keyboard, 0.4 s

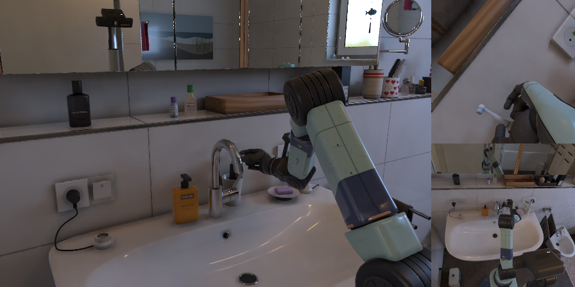R 71 323 1178, -97 0 23, 23 0 97, 16, tips 17 25 106, 17 68 108, 6 44 74, -10 41 64, -22 40 57. Camera 501, 0 23 97, 100 0 0

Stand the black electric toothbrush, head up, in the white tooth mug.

> d47 r35 s31 ring 0 -1 1 little 1 0 1
